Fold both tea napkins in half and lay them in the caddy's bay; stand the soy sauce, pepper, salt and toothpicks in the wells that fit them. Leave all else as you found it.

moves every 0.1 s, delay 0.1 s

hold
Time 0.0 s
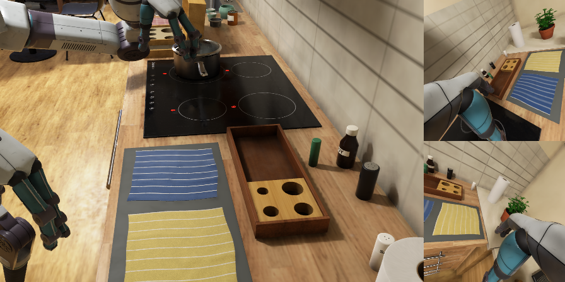C532 R427603362500600500588500452119t521487652i530630654m506630655e333630337 L468585494500600500412500548119t521514652i530370654m506370654e427609587

R500501500 L500501500
hold
Re496497501 L500501500e496497503
Re493495501 Le494494505
R500500500e491494502 Le492493506
Re490495502 L500502500e492494506
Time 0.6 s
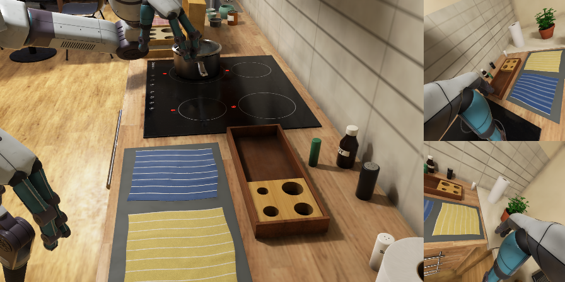C532 R427603362500600500588500452119t521487652i530630654m506630655e332629337 L468585494500600500412500548119t521514652i530370654m506370654e425608588

R500502500e489492502 Le490491507
Re487491503 Le489489508
Re486489504 L500501500e488488508
Re485488504 Le487488508
Re484487504 Le486487509
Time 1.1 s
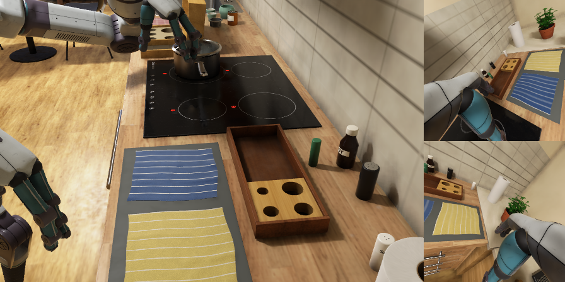C532 R427604362500600500588500452119t521487652i530630654m506630655e326625339 L468585494500600500412500548119t521514652i530370654m506370654e420603592

Re484486504 Le486485509
Re484486505 Le486485508
Re484485505 Le486485507
Re484484505 Le486485507
Re484483506 Le486485506
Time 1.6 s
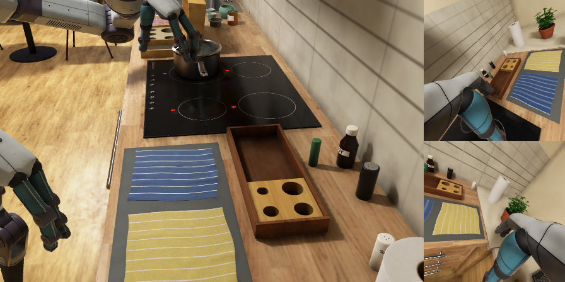C532 R427604362500600500588500452119t521487652i530630654m506630655e318617341 L468585494500600500412500548119t521514652i530370654m506370654e413596596

Re484482506 L499500500e486484506
R500500500e485483506 Le487485505
R500500500e488486505 L500500500e489488504
R500500500e491489504 L500500500e492491502
R500499500e493491503 Le494493502
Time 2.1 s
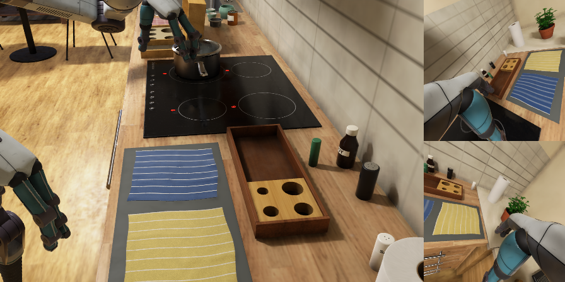C532 R427604362500600500588500452119t521487652i530630654m506630655e310608344 L468585494500600500412500548119t521514652i530370654m506370654e407588599

R500497500e496493502 L500498500
R500498500e498496501 L500498500
hold
hold
hold
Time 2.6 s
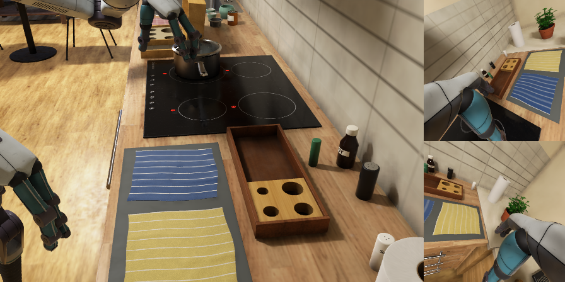C532 R427604362500600500588500452119t521487652i530630654m506630655e308606345 L468585494500600500412500548119t521514652i530370654m506370654e405586599

hold
hold
B504499503
B513495510
B526490521
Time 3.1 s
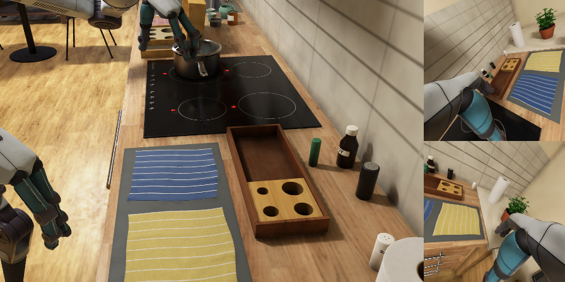C532 R428603362500600500588500452119t521487652i530630654m506630655e309606344 L468585495500600500412500548119t521514652i530370654m506370654e405586599

B540485531
B551481539
B557479544
B560479547
R500499501 B559479546
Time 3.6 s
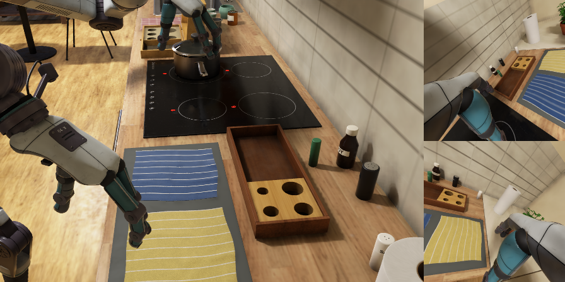C532 R460604362500600500593500464119t521486652i530630654m506630655e340605331 L483585498500600500407500536119t521514652i530370654m506370654e406586595

B555480543
B547483537
B537487529
B524491519
B511496509
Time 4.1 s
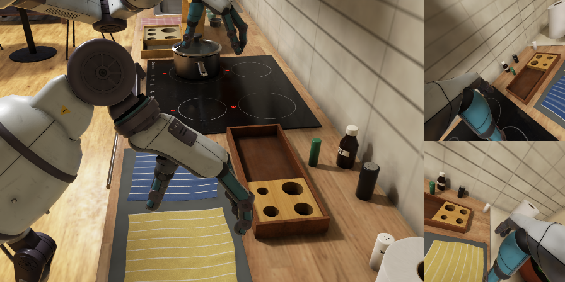C532 R494604367499600500597501477119t521486652i530630654m506630655e381605319 L498585505500600500403500523119t521514652i530370654m506370654e409586590

hold
hold
hold
hold
hold
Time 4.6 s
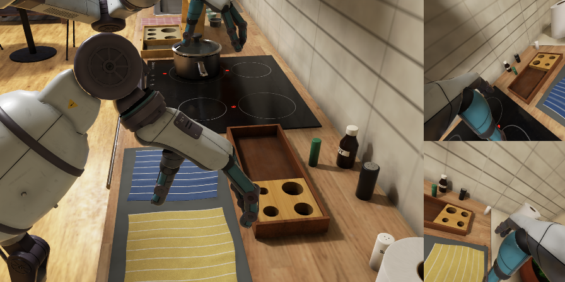C532 R494603368500600500597500478119t521486652i530630654m506630655e385605319 L497585507500600500403500522119t521514652i530370654m506370654e409586590

hold
hold
hold
hold
hold
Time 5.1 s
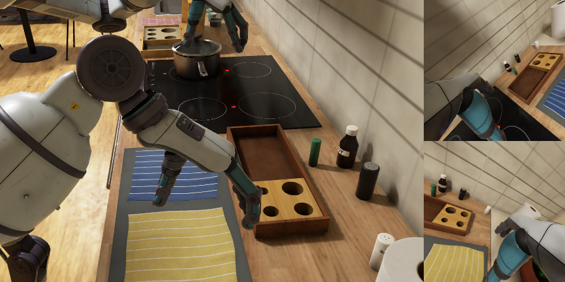C532 R495603368500600500597500478119t521486652i530630654m506630655e386605319 L498585506500600500403500522119t521514652i530370654m506370654e409586590

Le499494504
Le498481511
Le496471517
Le495468517
Le495468516
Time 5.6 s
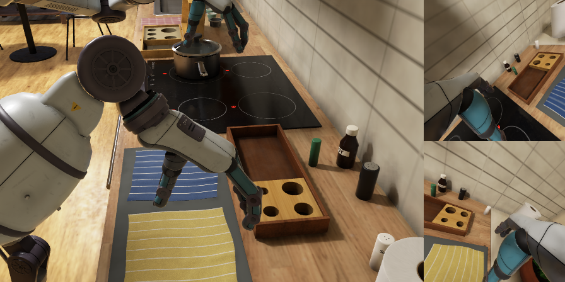C532 R495603368500600500597500478119t521486652i530630654m506630655e386605319 L498585506500600501403500522119t521514652i530370654m506370654e408579594

Le495469514
Le496472512
hold
Le498491504
hold
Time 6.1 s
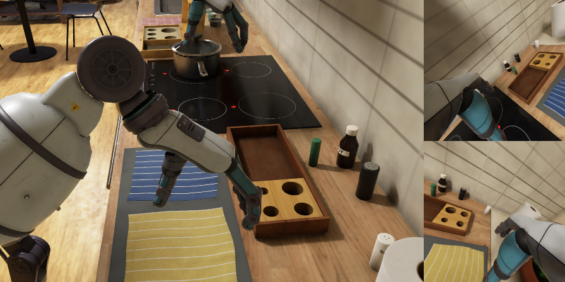C532 R495604368500600500597500478119t521486652i530630654m506630655e386606319 L498585506500600500403500522119t521514652i530370654m506370654e407566600

hold
hold
hold
Re500495495
Re499484486
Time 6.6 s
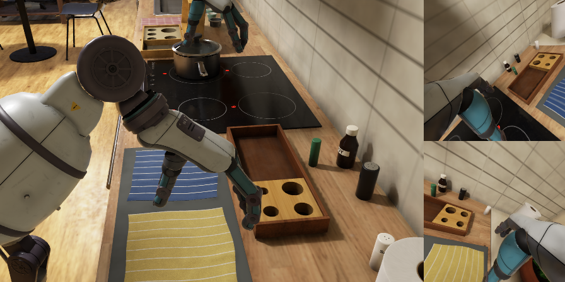C532 R495603368500600500597500478119t521486652i530630654m506630655e386605319 L498585506500600500403500522119t521514652i530370654m506370654e406565600

Re498475479
Re497472477
Re498472478
Re498476482
hold
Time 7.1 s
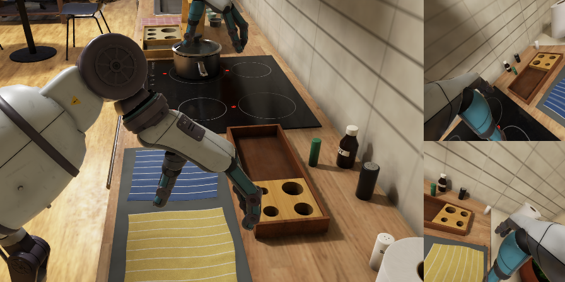C532 R495603368500600499597500478119t521486652i530630654m506630655e385594309 L498585506500600500403500522119t521514652i530370654m506370654e406565600

hold
hold
hold
hold
R499501503500499500500t500503501i500497501m500497500 L499502497t500497501i500503501m500503500
R498502506500498500500t500506501i500493501m500493500 L497504494t500494501i500507501m500507500
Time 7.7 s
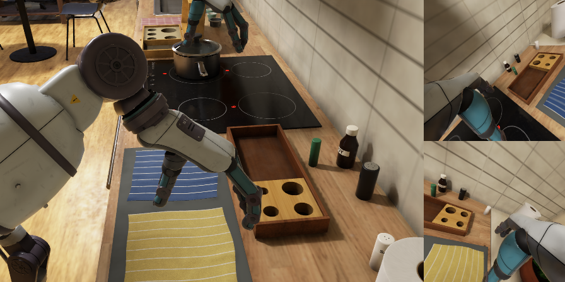C532 R495603368500600500597500478119t521487652i530630654m506630655e385591307 L498585506500600500403500522119t521513652i530370654m506370654e406565600

R496503511500497500500t500510501i500490501m500490500 L495507491t500490501i500510501m500510500
R495504514500496500500t500511501i500490500m500489500 L494509488t500489501i500510500m500511500
R493506518500495500500t500511500i500490500m500489500 L492512485t500489500i500510500m500511500
R492507521500493500500t500511500i500490500m500489500 L490514482500499500500t500489500i500510500m500511500
R491507525500492500500t500510500i500490500m500489500 L488517478t500490500i500510500m500511500
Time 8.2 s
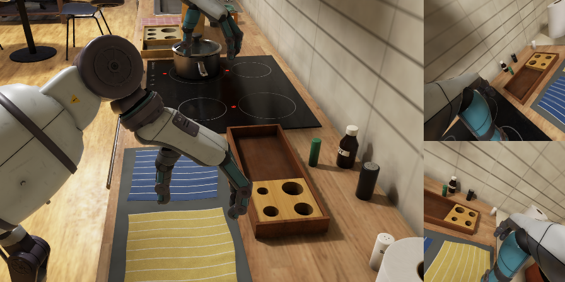C532 R492606375500600500599500485093t522501654i530614655m506615654e385592308 L495590500500600500402500522093t522499654i530386655m506385654e408568598

R490508528500491500500t500510500i500489500m500489500e502504504 L486519474t500490500i500511500m500511500
R490509531501491500500t500511500i500489500m500489500e503505505 L485521474t500489500i500511500m500511500
R490510531501491500500t500510500i500489500m500489500e503506507 L485520474t500490500i500511500m500511500
R490511531500491500500t500509500i500490500m500490500 L486521473500499500500t500491500i500510500m500510500
R489511531500491500500t500507500i500495500m500495500 L487520472t500493500i500505500m500505500
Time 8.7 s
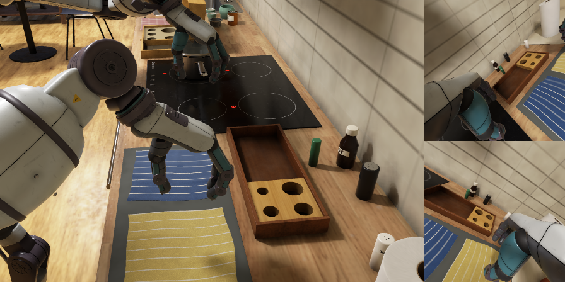C532 R487610390500600500600500501060t522517654i530598655m506598655e386595311 L488600487500600500402500521060t522483654i530402655m506402655e412577593

R489511531500491500500t500502500i500497500m500497500 L486521473t500498500i500503500m500503500
R488510531501490500500t500502500 L485520474t500498500
R488509532501490501500i500497500m500498500 L485520474i500503500m500502500
R488509532500491501500t500507499i500494499m500496499 L485520473500499500500t500493499i500506499m500503499
R489510532500491500500t500501500i500499500m500499500 L485520472t500499500i500501500m500501500
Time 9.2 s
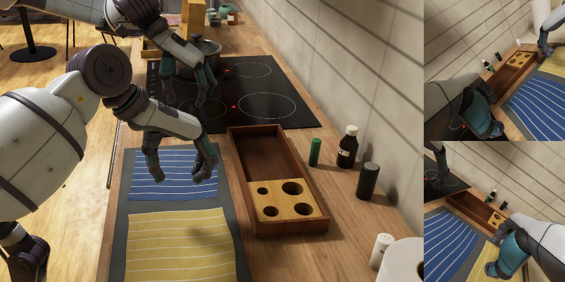C532 R481615407500600500598500518050t522522654i530592655m506593654e388600316 L480610473500600500402500520050t522478654i530408655m506407654e416588584

R489512530501491500500i500502500m500501500 L485521473i500498500m500499500
R490513526501492500500 L486522475
R491514521500493500500t500499500 L489522480t500501500e503516485
R494516514e498505503 L493522487e499511491
R496517509501498500500 L496521492e496509496
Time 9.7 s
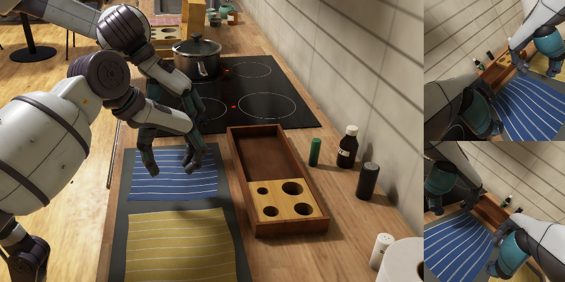C532 R476622420500600499595500532050t521523653i530593655m506593654e390605321 L474621460500600500402500519050t522477653i530407655m506407654e418600573

R499516504501499500500 L499518496e494506499
R499517501 L499518499
R500511500 L500511500
R499508500 L499508501
L500505501
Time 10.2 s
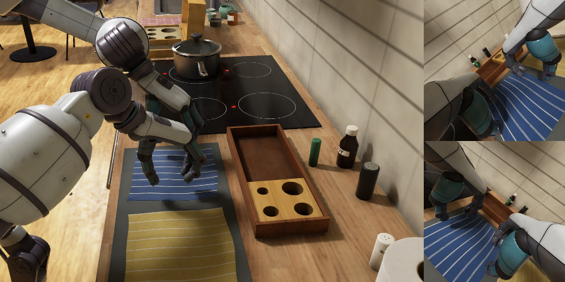C532 R475630422500600500595500533050t521523653i530593655m506593654e388607322 L473630459500600500402500520050t522477653i530407655m506407654e416603573

hold
hold
hold
R501502500 L500501500
R501504500 L500503500
R500505500 L500505499
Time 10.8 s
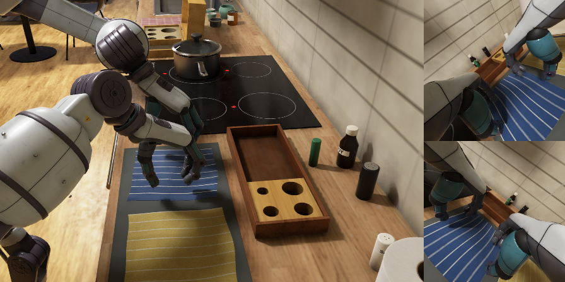C532 R475631422500600500595500533050t521523653i530593655m506593654e387608322 L473631459500600500402500519050t521477653i530407655m506407654e415603573

R500505500 L500505499
R501506500 L500505500
R501506500 L500506501
R500506500 L500507501
R500506500 L500506500
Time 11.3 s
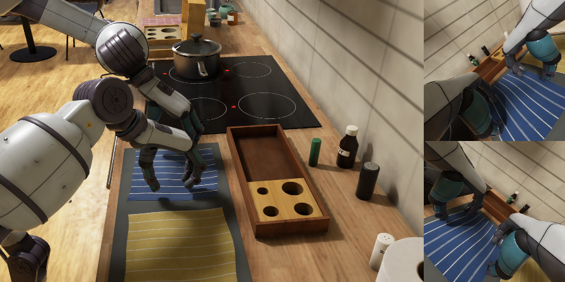C532 R476634422500600500595500533050t521523653i530593655m506593654e386609322 L473634459500600500402500520050t521477653i530407655m506407654e414604573

R499506500 L500506500
R499506500 L500505499
R500506500 L500506500
R500505500 L500504500
hold
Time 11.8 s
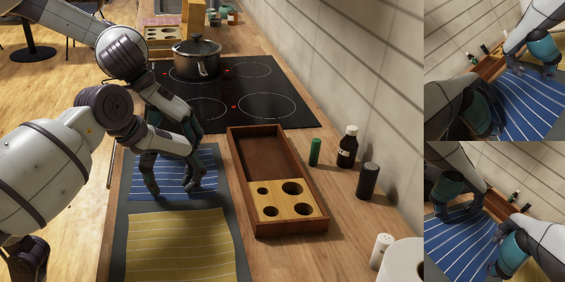C532 R475637422500600500595500533050t521523653i530593655m506593654e385610322 L473637459500600500402500519050t521477653i530407655m506407654e413605573

R500501500
L500500500
hold
L500501500
R500502500 L500502500
R500503500 L500503500
R500504500 L500503500
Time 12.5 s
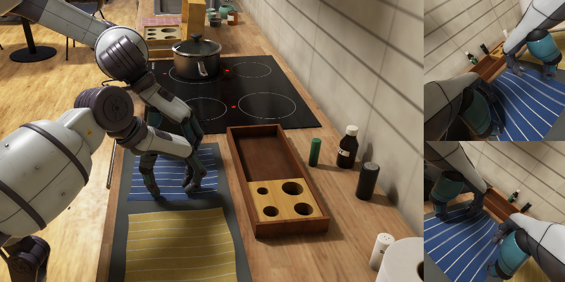C532 R475638422500600500595500533050t521523653i530593655m506593654e384610322 L473637459500600500402500520050t521477653i530407655m506407654e413605573

R500504500 L500503500
L500503500
L501504500
R500503500
hold
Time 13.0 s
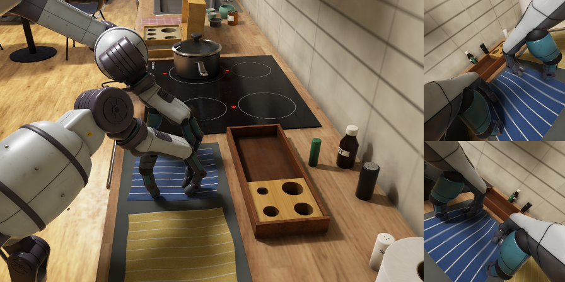C532 R475638422500600500595500533050t521523653i530593655m506593654e384611322 L473638459500600500402500520050t521477653i530407655m506407654e412606573

hold
L500503500
Ri501500500
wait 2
Rt500504500i500496500m500497500 Lt500496500i500504500m500503500
Rt500505500i500495500m500495500 Lt500495500i500505500m500505500
R500504500
Rt500505500i500494500m500495500 Lt500494500i500506500m500505500
Rt500505500i500494500m500495500 Li500506500m500505500
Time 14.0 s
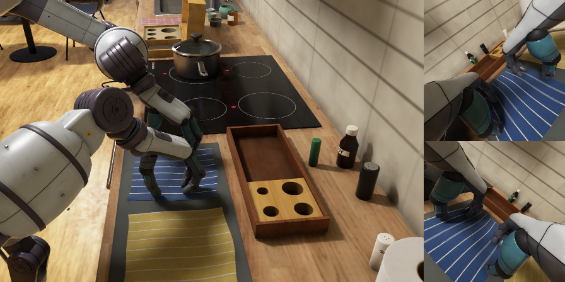C532 R475638422500600500595500532045t521525653i530592655m506589654e384611322 L473638459500600500402500519046t521476653i530409655m506411654e412606573

Ri500493500m500495500 Lt500494500i500506500
Rt500506499i500492499m500495500 Lt500494499i500507499m500505500
R500504499t500506499i500491499m500495500 Lt500493499i500508499m500505500
Rt500506500i500491499m500495500 Li500508499
Rm500495500 Lm500505500
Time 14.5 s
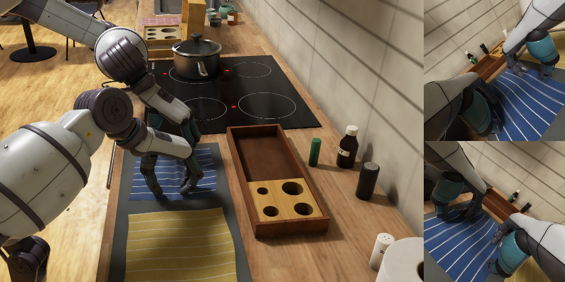C532 R475638422501600501595499532035t521530653i530589655m506582654e384611322 L473638459500600500402500519036t521473654i530415655m506418654e412606573

Rt500503500i500492499m500495500 Lt500495500i500506500m500505500
Rt500505500i500493499m500495500 Lt500495500i500506500
Ri500494500m500495500 L500504500i500507500m500505500
Rt500505500i500494500m500495500 Lt500495500i500501499m500505500
Rt500506500i500495500m500495500 Lt500495500m500505500
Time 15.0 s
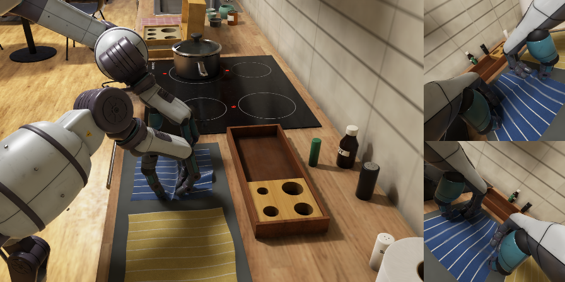C532 R475638422500600500595500533023t521534654i530580655m506574654e384611322 L474638459501600499402501519024t521466653i530419656m506425654e412606573

R501504500t500507499i500493499m500495500 Lm500505500
Rt500508499i500493499m500495500 Lt500495500m500505500
Rt500508499i500494500m500495500 Lt500495500m500505500
R502503500i500496500m500495500 Lm500505500
Rt500509499i500495500m500495500 Lt501494500m500505500
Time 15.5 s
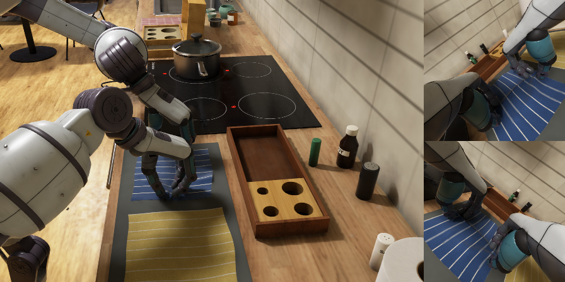C532 R475638422499600500595500533012t521537654i530572655m506567655e384611322 L473638459500600500402500520015t521461653i530419654m506432655e412606573

R502504500t500509499i500494500m500495500 Lt501493500m500505500
R502504500 L502504501t501492499m500504500
Rt501508500i500494500 Lt501491499
Rt501509499i500494499 Lt500490499
Rt501510499 Lt500490499
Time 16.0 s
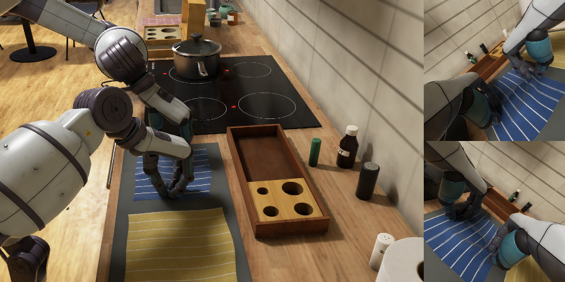C532 R475638422500600500595500533001t521542654i530565655m506561655e384611322 L473638459500600500402500520010t521459655i530419654m506439655e413606573

Rt501512498 Lt500489498
Lt500487498
Rt501508498 Lt501491498i500501500m500501500
Rt501510497i500498499m500498499 Lt501489497i500504499m500502499
Rt501514495i499496498m500497498 Lt501487496i500506499m500503499
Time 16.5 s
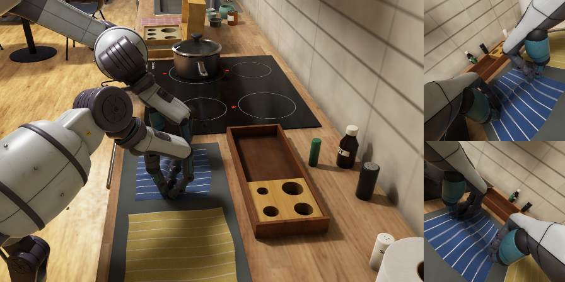C532 R475638422499600500595500533000t521546655i530559654m506560655e384611322 L473638459500600500402500520003t521453655i530419654m506439655e413606573

Rt502516495i499495498m500497498 Lt501486495i500506498m500504498
Rt502522493i499492497m500496498 Lt502482493i500507498m500505497
Rt503524492i499491496m500496498 Lt501485494i500506498
Lm501504498
hold
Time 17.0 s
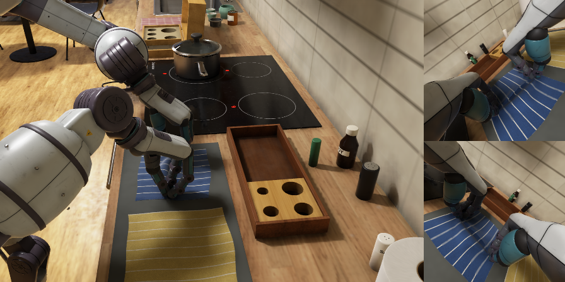C532 R475638422499600500595500533000t520548654i529559654m506558653e384611322 L473638459500600500402500520000t523441651i530426653m506442653e412606573

R501503499 L500500500
R501500499 L500498500
R502497499 L501495500
R501493500 L501492500
R500489500 L500489500
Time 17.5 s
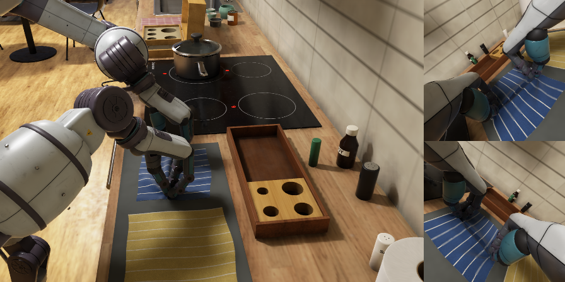C532 R475637422500600500595500533000t519550654i528561654m506557653e384611322 L473637459500600500402500519000t523440651i530426653m507442653e413606573

R499486501 L499487500
R500484501 L499485500
R500484500 L500485500
R501483500t502502499i501502500m500506501 L501484500
R501484500i501503500 L501484500
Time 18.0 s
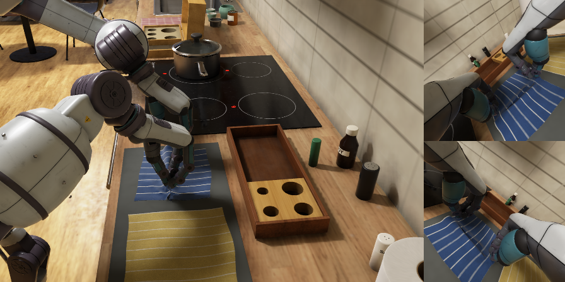C532 R475630422500600500595500533000t519550654i528561654m505558653e387608322 L473630459500600500402500519000t523440651i530426653m507442653e415604573

R502483502500499500500 L501483501500499500500
R502484503t503513496i500494497m501499499 L500484502m500499498
R504484504500499500500t504519494i500489496m501495498 L501484503500499501500
R504485505500498500500t504519494i500489496 L502484504501498501500
R505485505t503516494i499490496m500496498 L503484505i500506498e507491501
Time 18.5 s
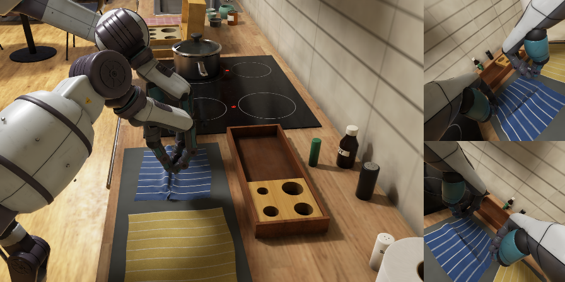C532 R476621423500600500594500534000t520552653i530564654m506563654e391605323 L474621460500600499402500518000t523439651i530425653m506440652e418602572

R505485505500498500500t502508497i499495498m500499499 L503485506500498500500e505491503
R504486505t502507498i499496498 L503486506e504492503
R504489505500499501500t503510497i500493498m500498499 L502489505500498500500
R505489504500499500500t503513496i500491497m500497499 L502489504
R504492503t503511496i500492497m500498499 L501492502
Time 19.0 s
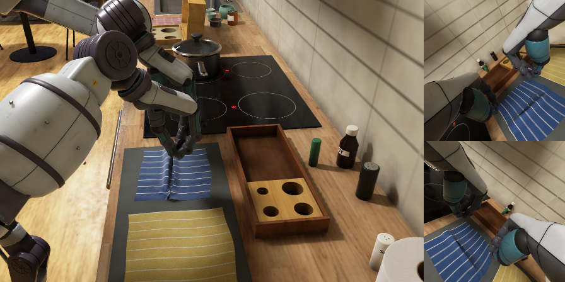C532 R479613425500600500593500536000t520552653i530564655m506563654e397602325 L475613463500600500401500515000t523439650i530425653m506440652e421598572

R502495502500499500500t502507498i499495498m500499500 L501495501
R501496501t502506498i499496498 L501496501
Rt503509497i499495498m500498499 L500498501500499500500
Rt503508498m500499499
Rt503509497i500494498m501498499
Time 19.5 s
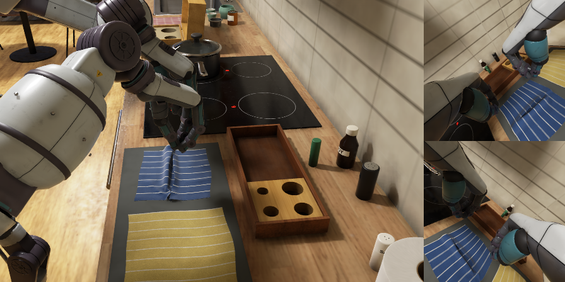C532 R480611426500600500593500538000t520552653i530564655m505563654e399601326 L475611464500600500401500514000t523439650i530425653m506440652e422597572

hold
Rt503508497
Rt502509497m500498499
Rt502510497i499493497
R499501500t502504499i499499499m500503500 L500501499t499499499i499502499m500496501
R499503499t502486501i500515501m499519502 L499503499t498519503i500491501m499482503
R498506498t502475501i500524501m500533503 L498506498500501500500t498539504i500481502m499469503
R497509498500501500500t502469501i500525501m500524500e495501496 L498509498t499535504i500479502m499467502
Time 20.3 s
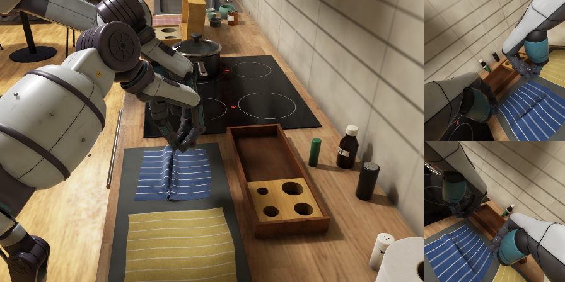C532 R480611426500600500593500538000t520551653i530567655m506568654e399601326 L475611463500600500401500514000t523441650i530423653m506436653e422597572

R496512497t500476499i500522499m500516498 L498512497500501500500t499527500
R496514496500501500500t500487499m500507498 L498514496500501500500
R495517495500502500500 L498516496500502500500
R495517495i500502500 L498516496
R495516496500501500500 L498516496500501500500t500501500
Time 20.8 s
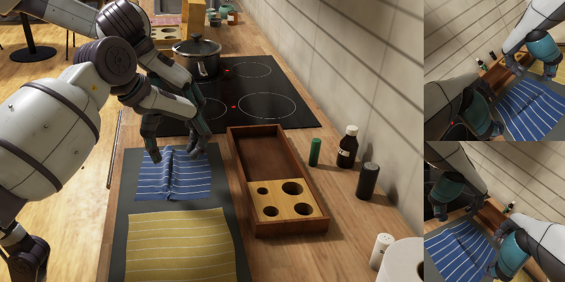C532 R478617424500600500593500536057t521519653i530597654m506597654e394603324 L474617461500600500401500516057t521480653i530403655m505403655e419600572

R495516496500501500500 L497517495500502500500
R495517496500502500500 L497518495
R495517497 L497517496500501500500
R496518498500501500500 L499516497
R498518498 L499518498
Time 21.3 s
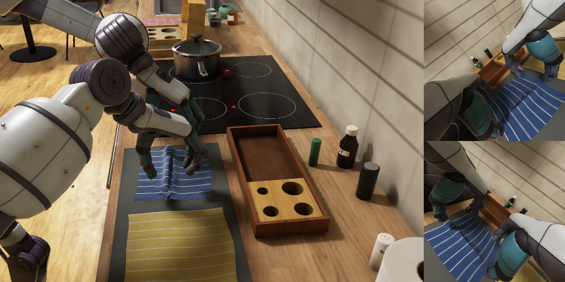C532 R475626422500600500594500533059t522518653i530597655m506597654e389607322 L473626459500600500402500519058t521482653i530403655m505403655e417603572

R499518499 L500518499e495502503
R500517500 L500517500
R500514500 L501514501
R499513500 L500513501
R500509499 L499508500
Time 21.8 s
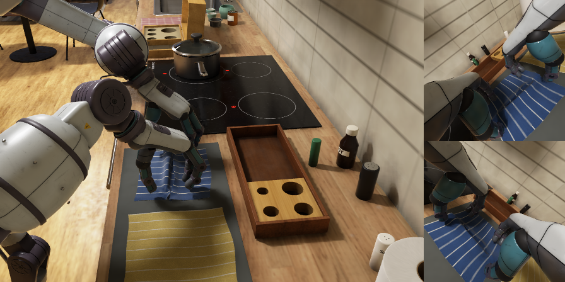C532 R475635422500600500594500533059t522518653i530597655m506597654e385610322 L473635459500600500402500519058t521482653i530403655m505403655e414605572

R500506500 L499506500
hold
hold
R501500500
hold
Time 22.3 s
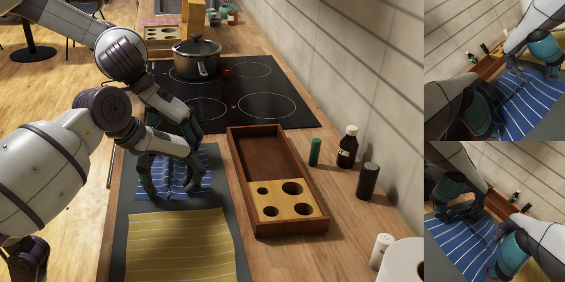C532 R475638422500600500594500533059t522518653i530597655m506597654e384611323 L473637459500600500402500519058t521482653i530403655m505403655e413606573

hold
R500501500 L500501499
R500502500 L500502500
R500503500 L500503500
R500503500 L500503500
L500503500
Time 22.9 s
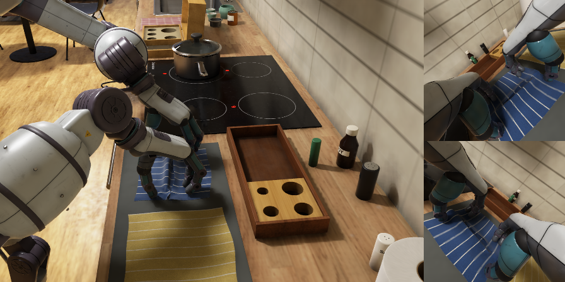C532 R475638422500600500594500533058t522518653i530597655m506597654e383611323 L473638459500600500402500519058t521482653i530403655m505403655e412606573

L500504500m501499500
hold
L500503500i500500499
R500504500
R500503500
Rt500500501i499500500
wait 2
Rt500503500i500498500m500498500 Lt500498500i500502500m500502500
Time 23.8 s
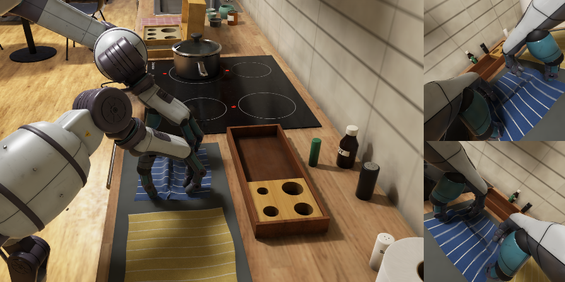C532 R475638422500600500594500533058t521519653i529598655m506597654e383611323 L473638459500600500402500519058t521481653i530403654m506403654e412606573

Rt500505500i501495500m500495500 Lt500495500i500505501m500505500
R500503500 L500502500i500508501
R500502500i500495500m500495500 Li500504500
Rt500506499i500495500m500495500 Lt500496500i500506500m500505500
Ri500495500 L500503500t500496500m500505500
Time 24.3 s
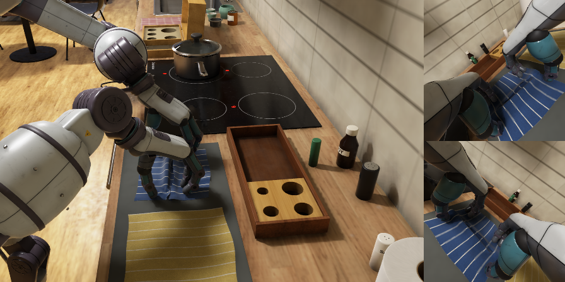C532 R474638422500600500594500533052t521520654i530594655m506592654e384611323 L473638459500600500402500519051t521478653i530406655m506407654e412606573

Ri500496500 Li500504500
Rt500504500 Lt500496500
Rt501508499i500494499m500497499 Lt501492499i500507499m500502500
Rt502520496i500486497m500493498 Lt502479496i500515497m500506498
Rt503528493i500481495m500490497 Lt503471493i500520495m500509497
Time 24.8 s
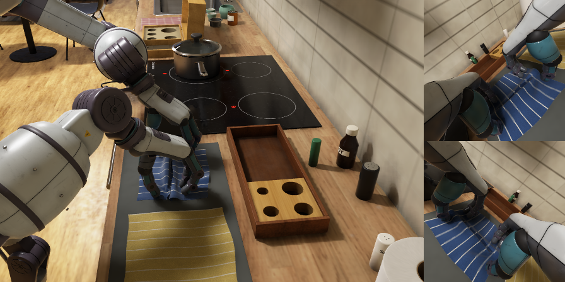C532 R475638422500600500594500533042t521526653i530589655m506588654e383612323 L473638459500600500402500519044t521476653i530410655m506412654e412606573

R501502500t502519495i500488497m500492498 Lt502479495i500513497m500507498
R501501500t501518494i500487496m500491498 Lt502480494i500513496m500509498
R500502500t501514496i500489498m500492499 L500501500t501485495i500511497m500509499
R499503500t501512496i500490497m500493499 L499502500t501487496i500511497m500508499
R499504500t501512496i499489497m501494499 L499503500t501487495i499512496m500506499
